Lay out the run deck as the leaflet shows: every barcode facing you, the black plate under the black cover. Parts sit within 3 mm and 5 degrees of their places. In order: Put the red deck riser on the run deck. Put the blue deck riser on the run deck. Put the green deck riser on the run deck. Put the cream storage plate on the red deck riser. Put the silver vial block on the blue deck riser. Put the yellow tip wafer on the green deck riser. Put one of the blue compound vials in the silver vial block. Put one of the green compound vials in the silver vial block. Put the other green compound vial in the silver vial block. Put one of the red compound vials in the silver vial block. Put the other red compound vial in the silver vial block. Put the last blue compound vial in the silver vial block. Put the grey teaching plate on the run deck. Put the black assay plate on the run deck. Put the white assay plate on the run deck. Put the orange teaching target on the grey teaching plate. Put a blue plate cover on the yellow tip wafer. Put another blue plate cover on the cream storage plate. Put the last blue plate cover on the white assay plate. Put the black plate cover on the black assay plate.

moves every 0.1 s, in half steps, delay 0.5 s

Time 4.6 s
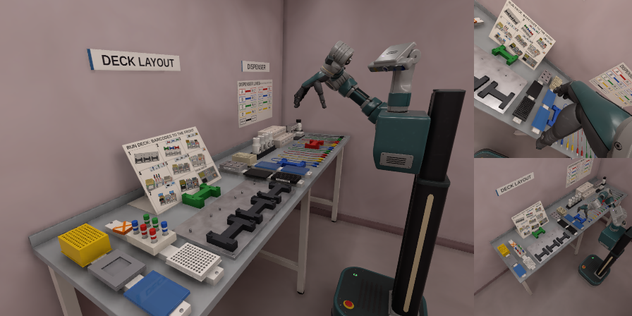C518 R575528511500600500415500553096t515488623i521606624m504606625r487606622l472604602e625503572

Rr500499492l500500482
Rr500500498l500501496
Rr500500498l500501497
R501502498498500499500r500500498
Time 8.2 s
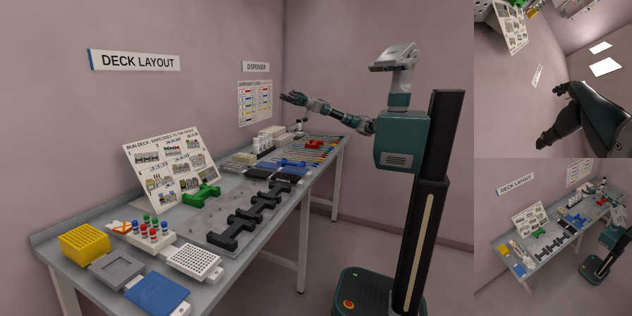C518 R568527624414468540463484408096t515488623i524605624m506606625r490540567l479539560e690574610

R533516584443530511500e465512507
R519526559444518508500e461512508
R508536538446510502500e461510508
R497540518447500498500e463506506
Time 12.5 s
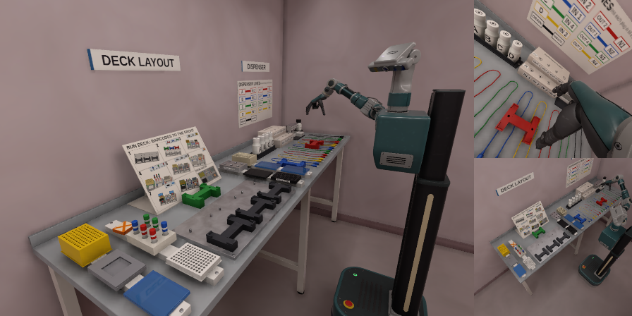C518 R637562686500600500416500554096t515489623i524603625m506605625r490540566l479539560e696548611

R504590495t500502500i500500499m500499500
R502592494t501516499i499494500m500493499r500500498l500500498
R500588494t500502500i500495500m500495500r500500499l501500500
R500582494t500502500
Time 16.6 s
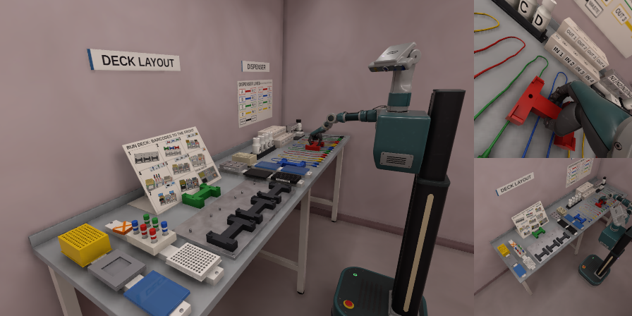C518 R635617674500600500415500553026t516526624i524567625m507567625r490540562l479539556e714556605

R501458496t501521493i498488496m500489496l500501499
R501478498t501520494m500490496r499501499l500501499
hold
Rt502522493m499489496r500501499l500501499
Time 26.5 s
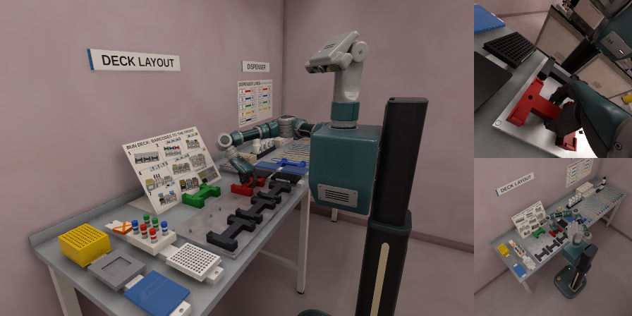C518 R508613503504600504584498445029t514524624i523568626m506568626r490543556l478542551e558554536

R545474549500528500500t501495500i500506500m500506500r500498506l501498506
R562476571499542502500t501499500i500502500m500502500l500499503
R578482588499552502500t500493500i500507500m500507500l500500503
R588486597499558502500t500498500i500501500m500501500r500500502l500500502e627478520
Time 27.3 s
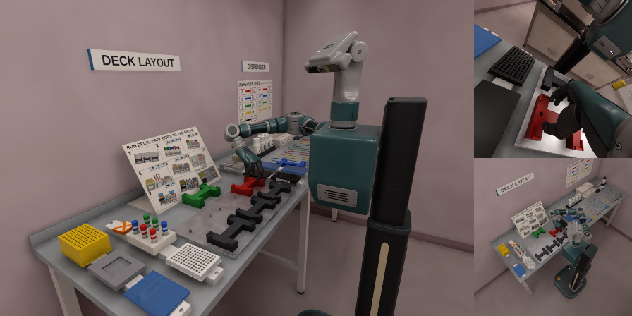C518 R519605517504600502567499426045t515517624i523577626m506577626r490540562l478540556e580552543

R584502594501558502500
R585502590502558501500l500499501
R584500587502556501500
R581500582502552501500
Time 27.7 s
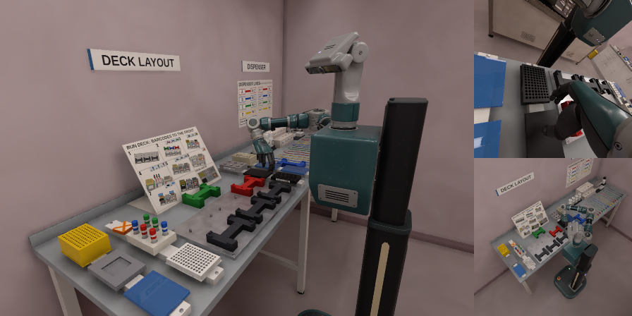C518 R538604539503600500528499404054t515512624i523581626m506581626r490540565l478540558e606550544

R573502576502548501500
R563504567502542501500
R545508548502530501500
R528510528502518501500
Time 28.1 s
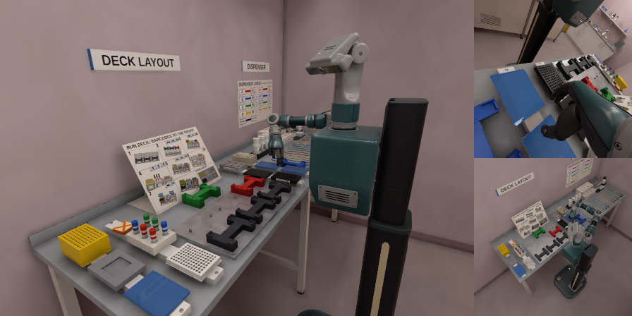C518 R556604561501600499484499401057t514511624i523583626m506583626r490540566l479539559e623553540

R511504511502510501500
R504500501
hold
hold
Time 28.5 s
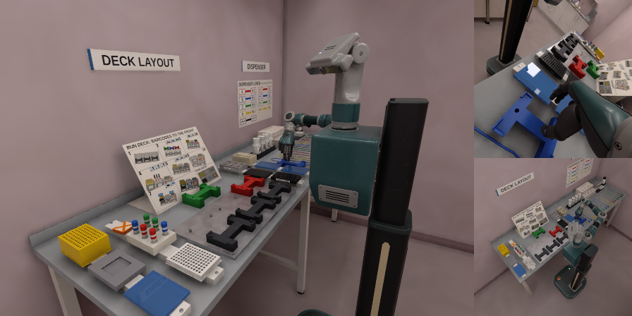C518 R569605576500600499454499411057t515511624i523583626m506583626r490540566l479539560e629554538

R499520496
R499540496502500499500t500503500i500498500m500496500
R499548496t500509500i500492500m500491500
R499542496t500512500i500489500m500487500e493502504
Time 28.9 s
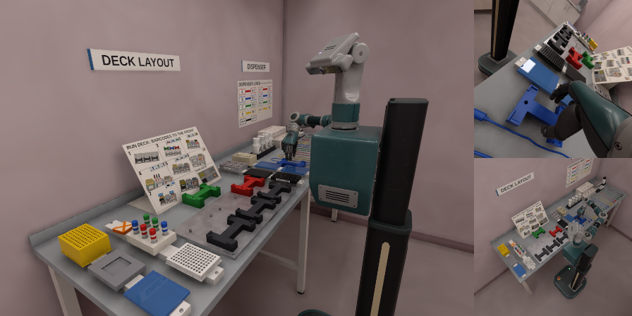C518 R573606580500600499446499416057t515511624i523583626m506583626r490540566l479539560e631554538

R499526496t500511500i500488500m500487500e495500505
Rt500510500i500488500m500494500e495500505
R501500498t500508500i500493499m500499499
Rt500499500i500497499m500497499
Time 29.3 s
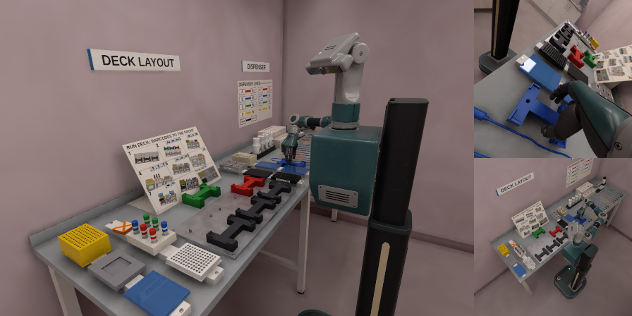C518 R573612580500600500446501416053t515512624i523581626m506580626r490540566l479539560e630555538

Rt501511497i499491498m500490497r500500499l500500499
Rt503524492i498485496m500485495r500500497l501500497
Rt504532488i498483494m500483493
Rt503530489m499485494r500500497l501501497
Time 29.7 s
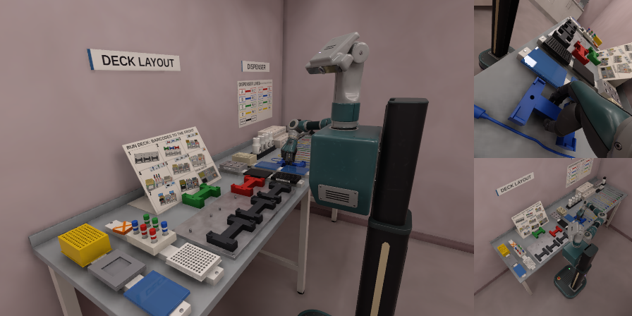C518 R573617579500600500446501416029t515525625i524568626m506569626r490540566l479539560e630555538

R501498496t503530489i498483495m499483494r500500497l501501497
R501496496m499484494
R501486496t503528490i498484495r500500497l500500498
R501474496t503526491i498485495m499486494l500500498
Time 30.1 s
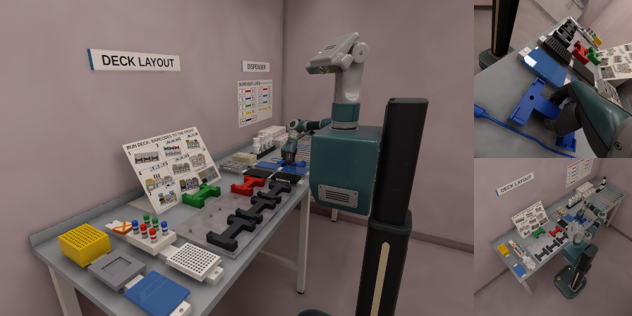C518 R573617580500600500446501416026t515525624i523567626m506567626r490540564l479539558e630555538

R499458496t502524492i498487496m499487495r500501497l500500498
R497448495t502522494i499488497m499488496l500501498
R499452496t502521494m499489496
R501466498t502520494i499489497r499501499l500501499
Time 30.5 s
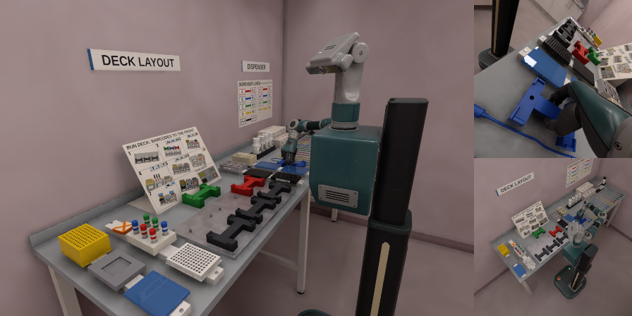C518 R573617580500600500446501416026t515526624i524566626m507567626r490540561l479540555e630555538

R501480498t502519495m500490496l500501499
Rt502518495i498490497r500501499
Rt502520495r500502499
Rt502521494i498489497
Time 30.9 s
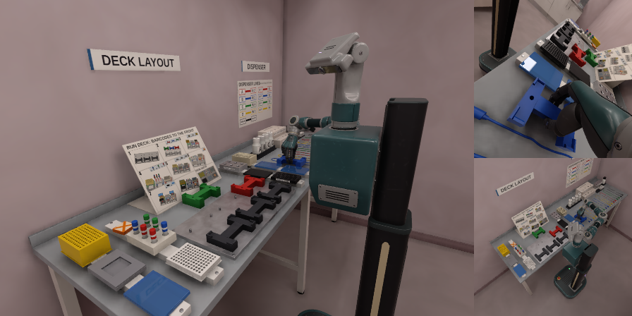C518 R573610580500600501446501416026t515525624i524566626m506567626r490541558l479540552e631554538

hold
hold
R490486483500506500500t502522494m499489496
R476478466500512500500
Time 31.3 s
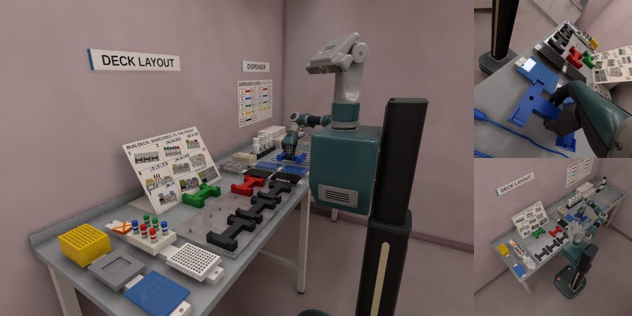C518 R573606580500600501446501416027t515525625i524566626m507566626r490542556l478542551e631554538

R455476446499522502500t502522493
R439480427499530502500
R427486410500538500500
R420492397500542500500
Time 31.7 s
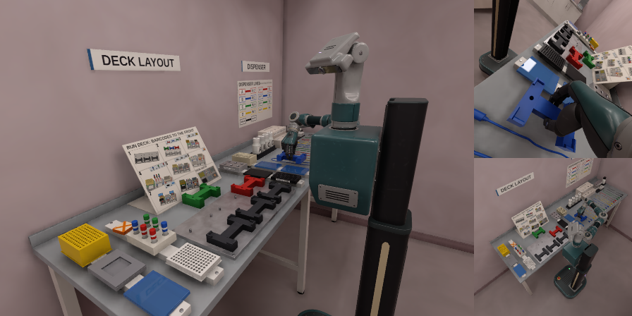C518 R572606579501600500445501416027t515525625i523566626m507566626r490543556l478542551e631554538

R417494394499542502500
R417494394499544502500t502523493i499488496
R417492394499544502500
R416490392501544502500
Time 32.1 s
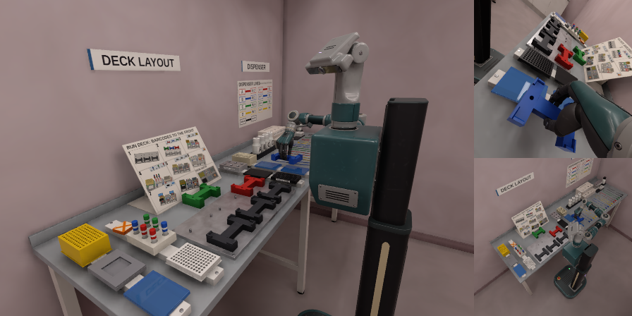C518 R562603567500600500431500428026t515525624i523566626m506566626r490543556l478542551e636554535

R416488390501544502500
R416486390499542504500t502524492i498487496m500488495
R415486394499542502500
R413488395501544502500
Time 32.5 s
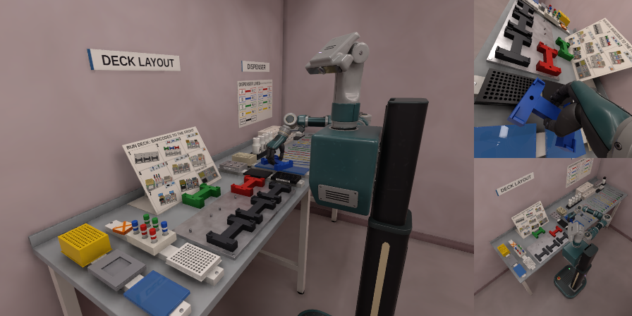C518 R544602544501600500411501453026t515525624i524566626m506566626r490543556l478542551e641554532

R413486395501544502500
R417488392499544502500
R419488393499544502500e329436511
R421490393499544502500e313428486
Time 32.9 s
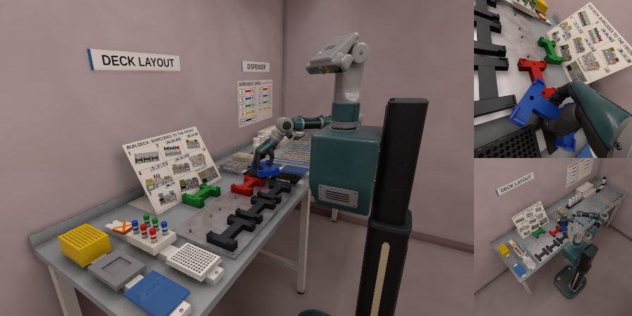C518 R524600519501600500401501487026t515525624i524566626m507566626r490543556l478542551e628554539

R423492396502544501500t503525492m499487495e311460465
R427502397500540500500e322488447
R434516414499534502500e355500440
R448530432499528502500e388514440
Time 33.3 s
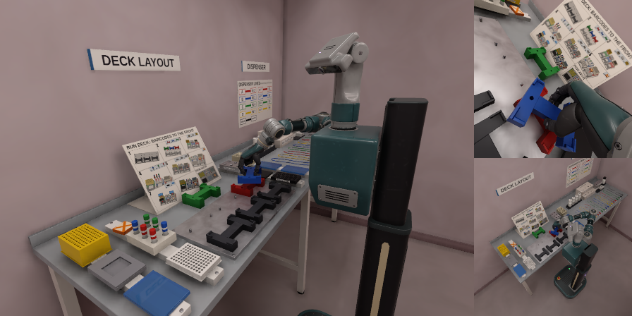C518 R508599499500600500401500516026t515525624i524566626m507566626r490543556l478542551e603554545

R469534461500518500500e434522461
R486530482500508500500t502524493m499488495e470520481
R497516495e493512496
R501504496e501504502
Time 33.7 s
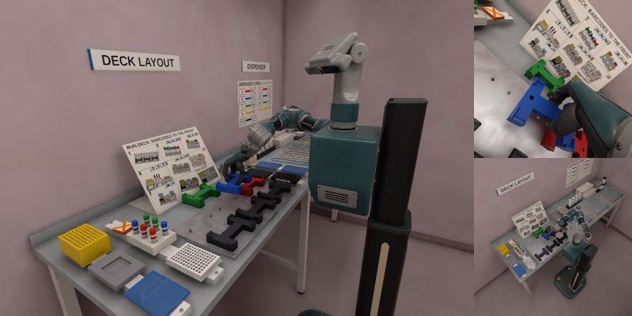C518 R491599477499600501411499545026t515525624i524566626m507566626r490543556l478542551e563543537

Re503500503
hold
R501496496
R503504497499498502500
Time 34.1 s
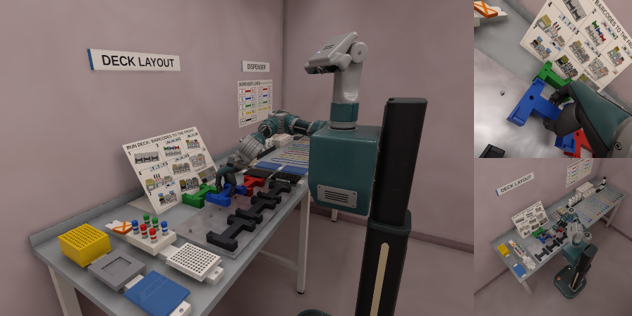C518 R485607470500600501416499555026t516525624i524566626m506566626r490543556l478542551e546548528

R504512495498496501500t501523493i499488497m499489496
R503514497498496499500
R502514499
R501514498
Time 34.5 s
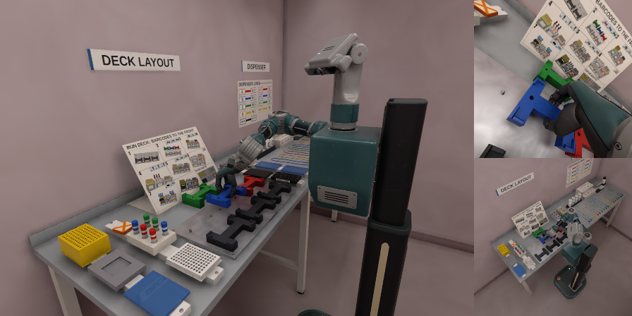C518 R485607470499600501416499555026t516525624i524566626m506566626r490543556l478542551e546548528

R501512498t502522494
R501508498
R501508498t501521494i498489496m500490496
R501504498i498489497
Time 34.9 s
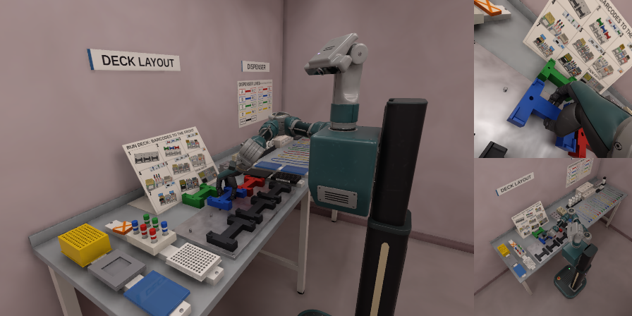C518 R486611469499600500415499553026t515525624i524566626m506566626r490543556l478542551e547550529

R501502498t501521494i499490497
Rt502522493i499489497
R501502498
Rt502524493m499489496
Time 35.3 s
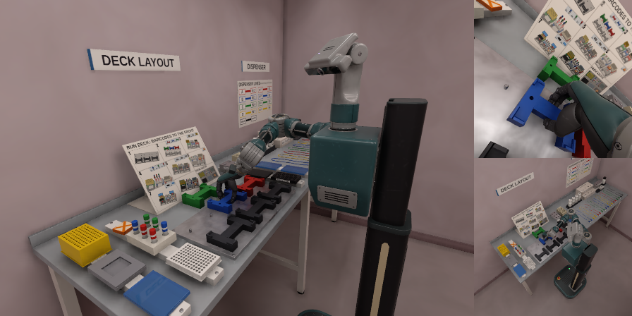C518 R486614470499600500415499553026t515524624i524566626m506566626r490543556l478542551e546552529

Rt502525492i498488496
Rt502526492i498487496m499488496
hold
R501504498t502520495i499490498m500491497
R501502498t500507499i500497499m500497499
Rt500499500i500501500m500501500
Rt500499500i500501500m500501500
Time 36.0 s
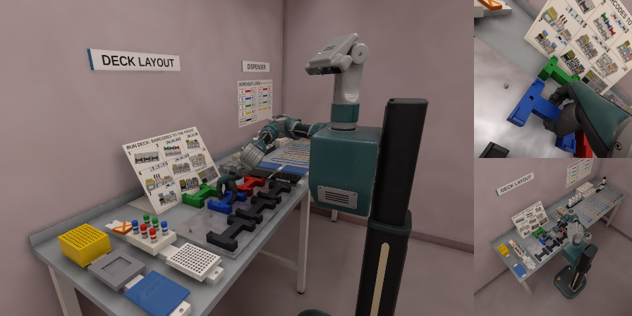C518 R486614470499600500415499553026t515524624i524566626m506566626r490543556l478542551e546552529

R501500498t500499500i500502500m500502500
R501488498t500498500i500503500m500503500
R499474498t500495500i500507500m500507500r500499501l500499501e503478503
R496462499t500490500i500511500m500511500r500499502
R491458504t500499500i500502500m500502500r500498506l500499504
R469456521t500497499i500503499m500504499r500499504
R444458537l501499506
R422474549t500494500i500508500m500507500r500500502e499490498
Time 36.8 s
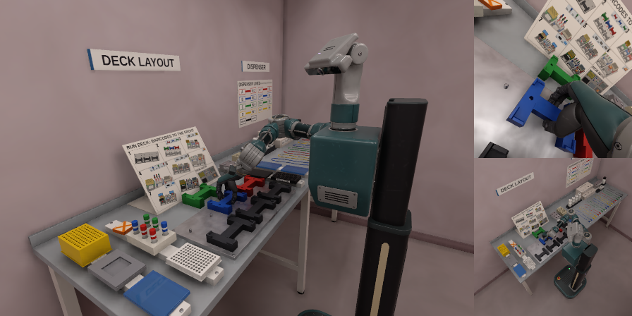C518 R485613470499600500415499553034t515521625i524569626m506569626r490543556l478542551e547551529

R410490556500502500500t500499500i500503500m500502500l501499504e488496491
R417502554t500497500i500504500m500504500r500500502e486502490
R432508546r500500502l500500501
R455512527r500500502
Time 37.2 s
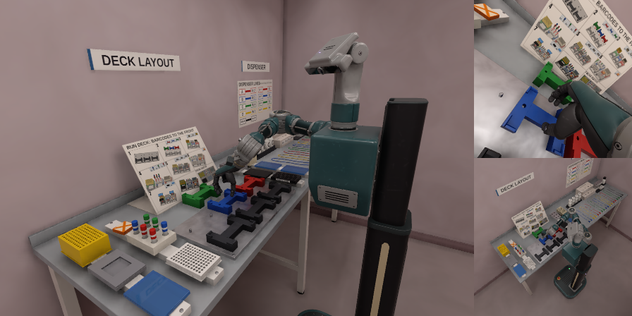C518 R482605472499600500415499553044t515516624i524575626m506575626r490541561l478540554e548547529

R474512512r500500502
R489508503
R496504499r500499501
hold
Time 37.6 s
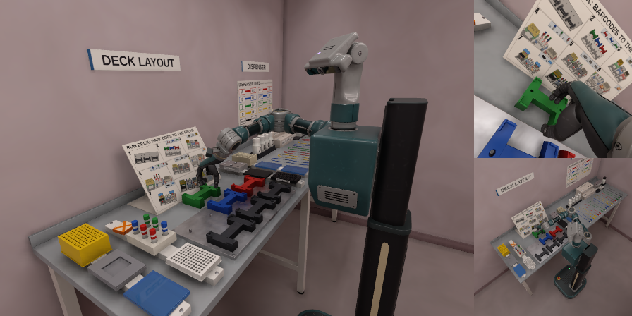C518 R464602484500600500416500554053t515512624i524581625m506581625r490541563l479539559e546545528

hold
R501512496501500498500
R501526496
R501538496
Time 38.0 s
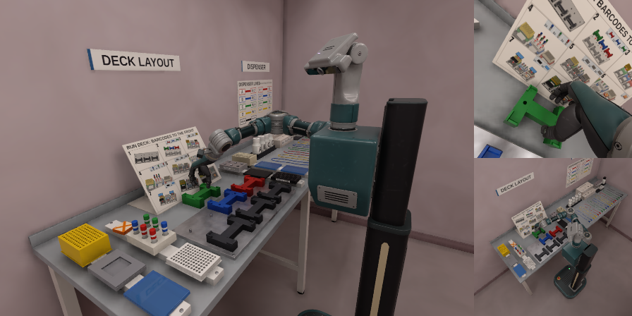C518 R457604488500600500416500554057t515510624i524583625m506583625r490541565l479539560e544547527

R502542494t500504500i499497500m500497500
R501536496t500509500i499491500m500492500
R501524498t500512500i500488500m500488500
R501514498t500511500i500488500m500488500
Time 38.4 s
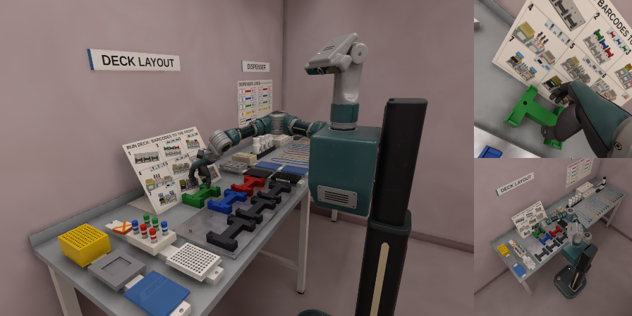C518 R457605488500600500416500554057t515510624i524583625m506583625r490540566l479539560e544548526

R501506496t500510500i500489500m500488500
R501502496t500508500i500495500m500495500
Rt500502499m500497498
Rt502515495i499491497m500491496r500501498l500500498
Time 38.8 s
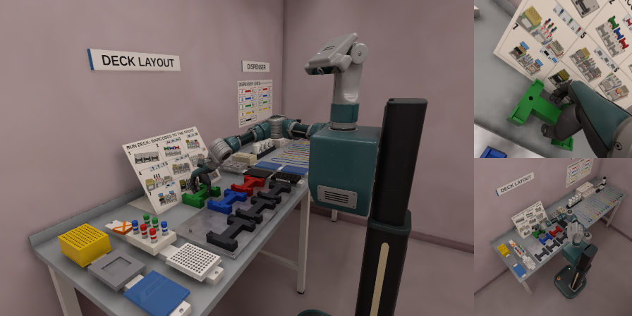C518 R457614488500600500416500554046t515516624i523576625m506577625r490540566l479539560e543554526

Rt503528490i498485495m500485494r500500497l501500497
Rt503531488i498483494m499484493r500500497
Rt503532488i497482494m499482493r500500497l501501497
Rr500500497
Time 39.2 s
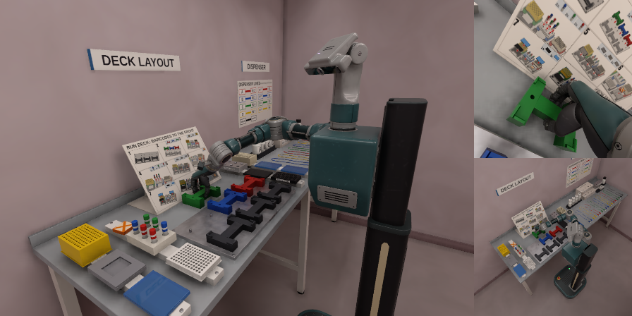C518 R457615488500600500416500554029t515524624i524568626m506568626r490540566l479539560e543554526

R501498496r500500497l500500498
R501488496r500500497l500500498
R501474496
R501454498t504531489i499483495m499484494r500501497l500501498e502470501
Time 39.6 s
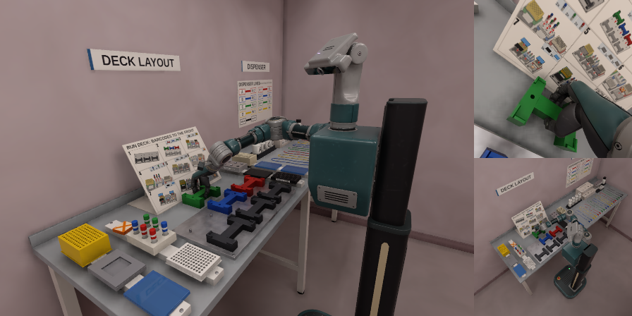C518 R457616488500600500416500554026t515526623i524567625m506567625r490540562l479539556e543554526

R501442498t503529490i499484495m499485494l500501498
R501446496t503527490i499485495m500486494
R501460496t502525492i498486496m500487495r499501499l500501499
R499478498t502524493i498487496
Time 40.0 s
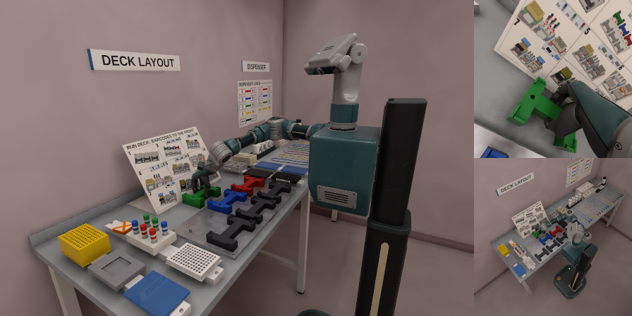C518 R457614487501600500416501554026t515526624i523567625m506566625r490540559l479540553e543553526

Rt502523493m499488495r500502499
R501494498t502522493i499488496
Rm500489495
R502492494t502524492i498487496m500488495
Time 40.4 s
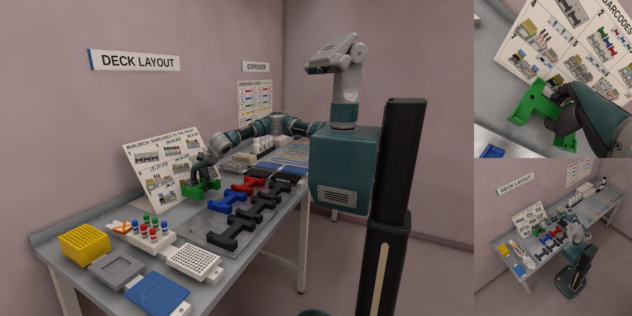C518 R457605487500600500416500554026t515525624i524567625m506567626r490541557l478541551e543548526

R501486480t503526492m500487495r499500500
R505478460t503527491i498486496
R508474432
R511474406m499487494e457484459
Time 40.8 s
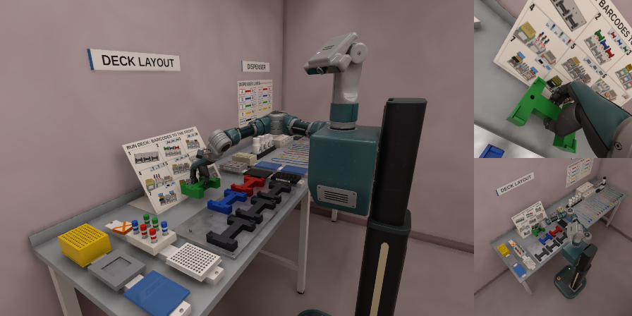C518 R457604487500600500416500554026t515525624i524566625m506566626r490543556l478542551e543547526

R513476383e450482449
R516478374t502526492e441484434
R516486372e441492428
R515494378e444494423
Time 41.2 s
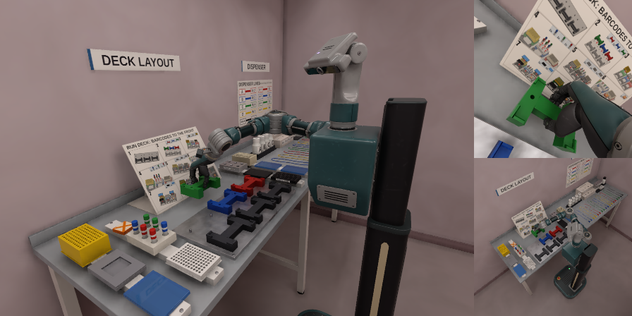C518 R458601480500600500416500554026t515525624i524567625m506567626r490543556l478542551e540546523

R512512395e452514431
R508524417t502525492i499487496m500488495e461546444
R505530450500498500500
R502528478
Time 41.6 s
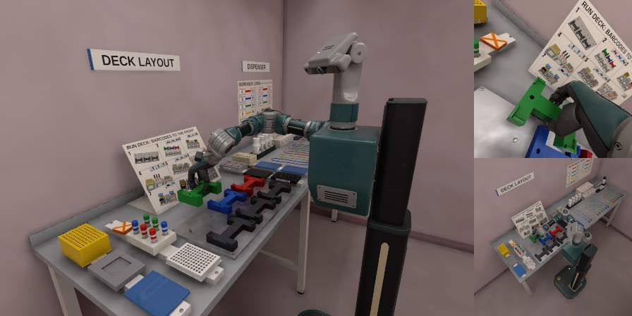C518 R461598457500600500416500554026t515525624i524566625m506566625r490543556l478542551e531543514

R502514494
R503500497500500500500
Rt502524492i498488496m499489495
hold
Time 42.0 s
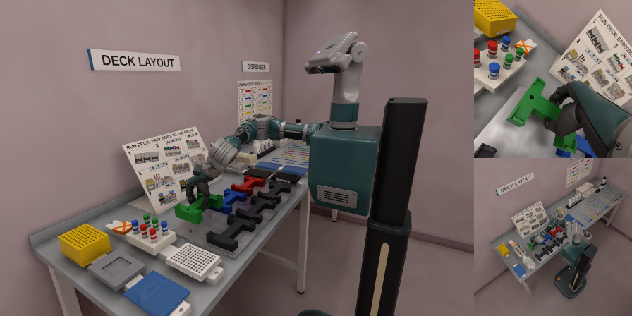C518 R463603435501600500415500553026t515525624i524566625m506566625r490543556l478542551e520549497

hold
hold
R502496501t502525491
R503496503
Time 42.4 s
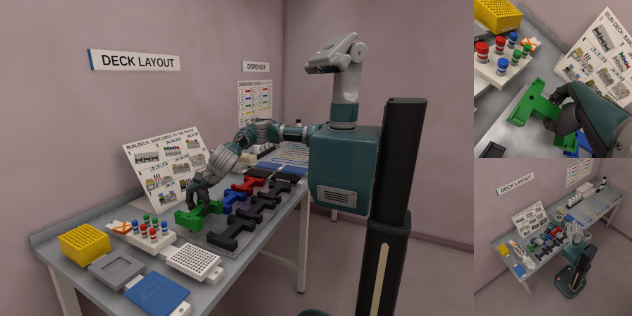C518 R463605434500600501415500553026t515525624i525566625m506566625r490543556l478542551e520551496

hold
Rt502526491i498486496m500487495
Rt503527491
hold
R502498499
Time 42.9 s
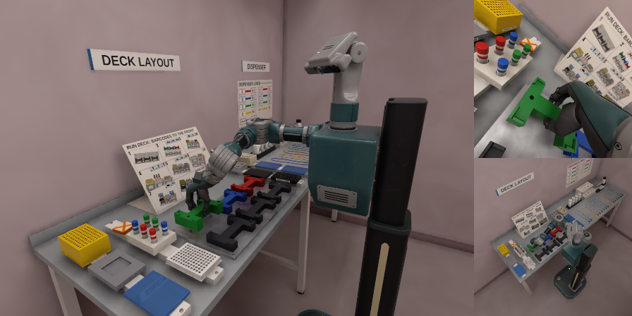C518 R463605435500600501415500553026t515525624i524566625m506566625r490543556l478542551e520551497

R502506499497500503500
R502512499495500503500
R502512499t502526492e501522504
R502510499
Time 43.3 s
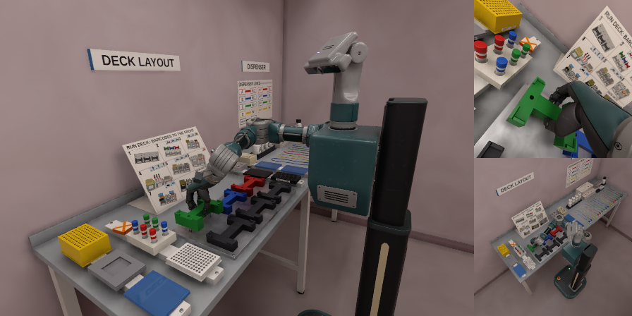C518 R463606435500600501415500553026t515525624i524566625m507567625r490543556l478542551e520551497

R502510499e501532498
R502508499t503525492i498487496m499488495
R502508501
R502506499t502524493i498488496m499489496
